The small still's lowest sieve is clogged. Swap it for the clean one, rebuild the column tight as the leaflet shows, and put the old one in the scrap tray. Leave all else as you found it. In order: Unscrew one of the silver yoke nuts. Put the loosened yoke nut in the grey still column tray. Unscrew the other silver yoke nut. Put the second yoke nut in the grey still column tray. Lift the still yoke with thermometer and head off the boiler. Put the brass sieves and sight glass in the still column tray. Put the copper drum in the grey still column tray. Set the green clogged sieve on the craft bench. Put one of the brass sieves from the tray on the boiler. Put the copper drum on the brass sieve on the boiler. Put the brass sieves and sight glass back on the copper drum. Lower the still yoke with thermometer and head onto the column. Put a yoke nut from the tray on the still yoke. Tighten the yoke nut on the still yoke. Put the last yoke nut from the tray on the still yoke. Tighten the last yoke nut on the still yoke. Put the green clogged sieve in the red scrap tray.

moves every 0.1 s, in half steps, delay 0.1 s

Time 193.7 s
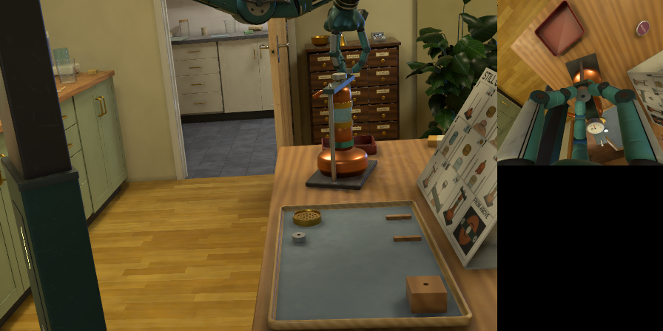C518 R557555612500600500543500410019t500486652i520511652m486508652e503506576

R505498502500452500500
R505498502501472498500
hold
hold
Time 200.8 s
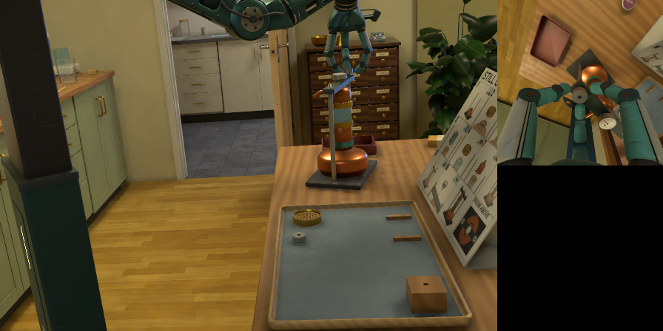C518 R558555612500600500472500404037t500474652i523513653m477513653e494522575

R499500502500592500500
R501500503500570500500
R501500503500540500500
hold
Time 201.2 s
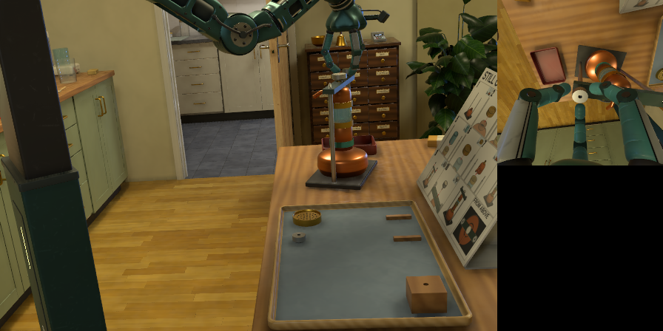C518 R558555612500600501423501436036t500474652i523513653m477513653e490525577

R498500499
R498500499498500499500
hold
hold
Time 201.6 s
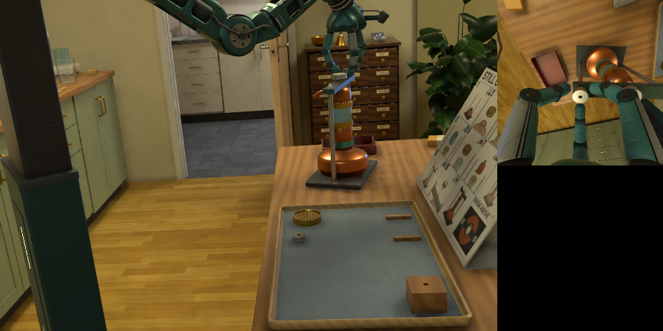C518 R558555612500600500421500439036t500474652i523513653m477513653e489526578

Rt500501500i498499500m502499500
Rt500505500i495497500m505497500
hold
Rt500505500i495497500m505497500
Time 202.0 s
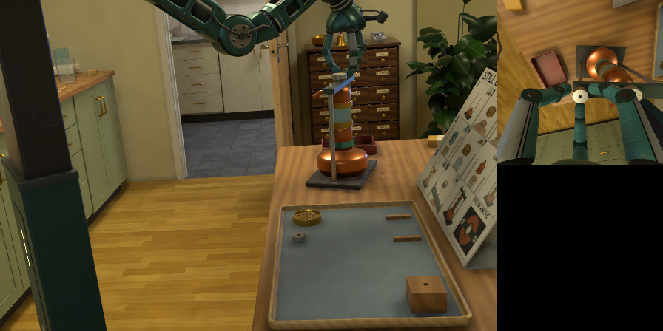C518 R558555612500600500421500439028t500478652i519511653m481511653e489526578

Rt500505500i495497499m505497499
Rt500504500i495497499m505497499
Rt500501500i498499499m501499500
R500500500500488500500t500504498i493496497m506496497
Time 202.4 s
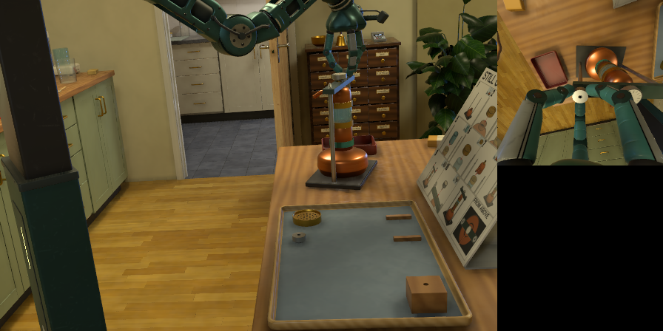C518 R558555612501600500421500439023t500480653i517510653m483510653e489526578

R500500500500472500500t500509495i487492493m512493493
R500500500500454500500t500513493i482490490m517490490
R500498500500438500500m516491491
R500496500502428501500t500512495
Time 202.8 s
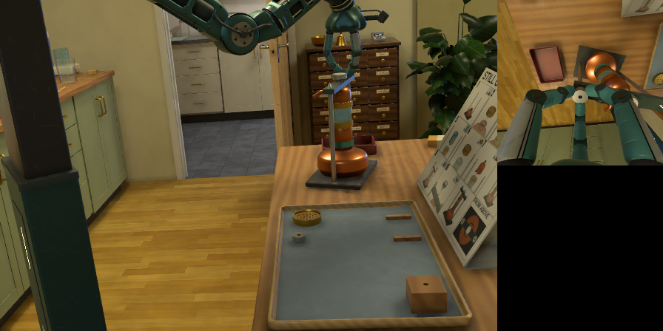C518 R558555612501600500443500418020t500482652i516509652m485509652e492524576

R500496500502426501500
R500496500500428500500
R500496500500428500500
R500494500500426500500
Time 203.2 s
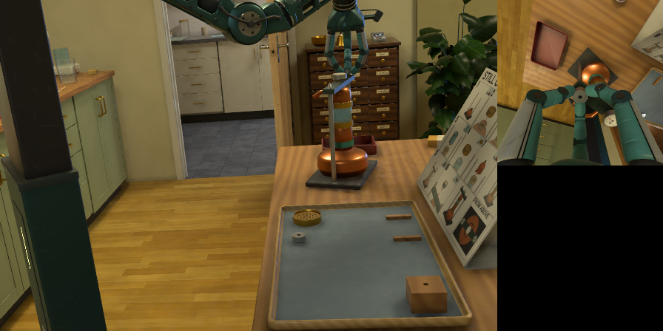C518 R558555612500600500492500400020t500482652i516509652m485509652e497517575

R500494500502426501500
R500494500502426501500
R500494500500428500500
R500494500500440500500
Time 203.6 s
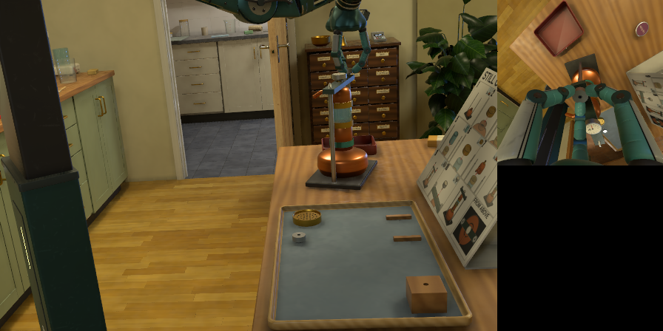C518 R558555612500600500544500410020t500482652i516509652m485509652e504505576

R499494502500454500500
R497494501500472500500
hold
hold
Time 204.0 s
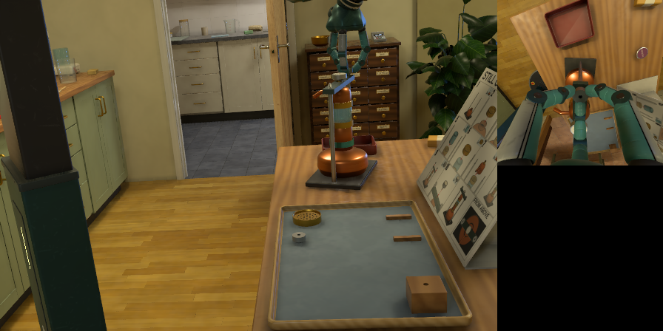C518 R558555612500600500563500422020t500482652i516509652m484509652e506496577

R499498502t500510495i486492492m513492493
R499500502t500504498i494496497m506497497
Rt500499500i501500500m499500500
R500500500501504498500t500499500
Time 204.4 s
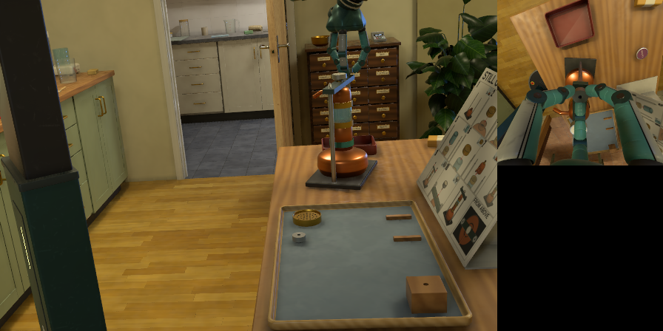C518 R558555612500600500563500422023t500481652i517510653m483510652e507495578

R500500500500522500500t500498500i501501500m499501500
R498502499500546500500t500498500i502501500m499501500
R498502499500574500500t500496500i504503500m497502500
R498502499500596500500t500495500m496502499
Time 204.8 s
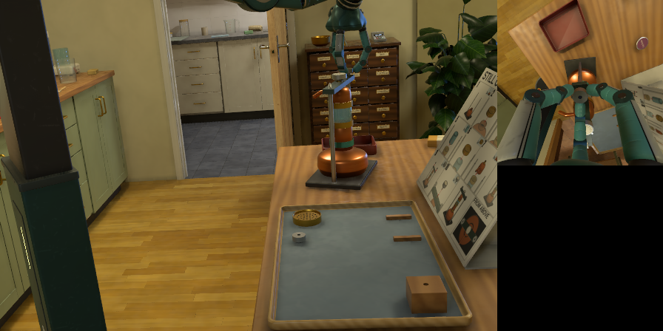C518 R558555612500600500528500404029t500477652i520511653m481511653e502508575

R498500499500608500500i503502500
R497500501500612500500m498501500
R499500502500612500500
R499500502500606500500
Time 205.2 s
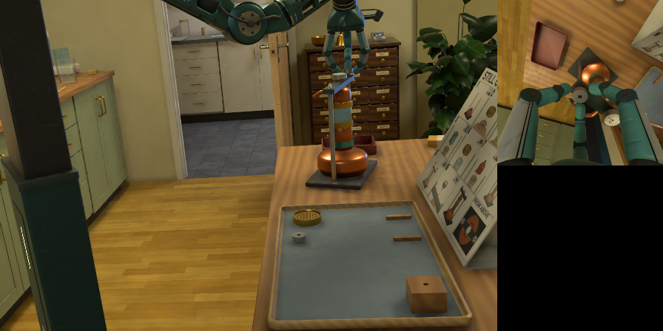C518 R558555612500600500459500409034t500474652i522513653m478513652e494522575

R499500502500588500500
R499500502500564500500
R500500500500536500500
hold
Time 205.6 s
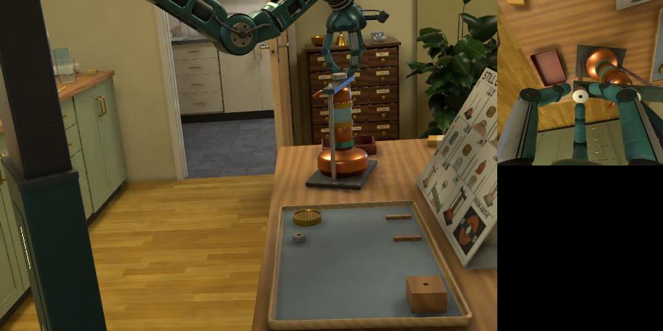C518 R558555612500600501421500439035t500474652i522513653m478513652e490525578

hold
hold
Rt500504500i495497500m504498500
hold
Rt500504500i495497500m504498500
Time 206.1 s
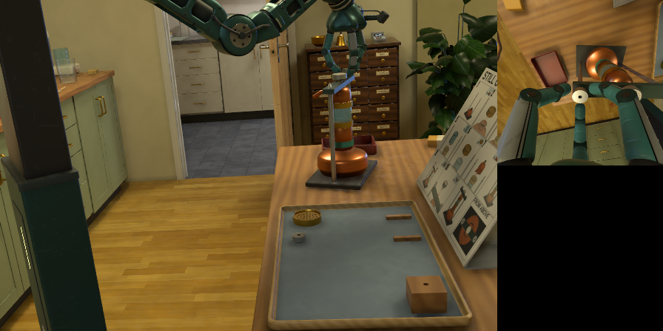C518 R558555612500600500421500439029t500477652i519511653m480511652e490526578

Rt500504500i495497499m504498500
Rt500504500i499499499m504498500
Rt500504500m504498500
Rt500501499i498499499m501499499
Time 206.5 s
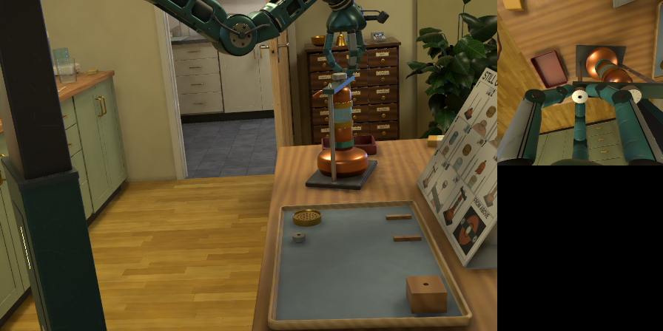C518 R558555612500600500421500439023t500480653i518510653m483510653e490525578

Rt500505497i491495496m507496496
Rt500509495i486492493m512493493
Rt500509496i487492494m511494494
R500498500500492500500m511494495
R500498500501478498500
R500498500500460500500m512494494
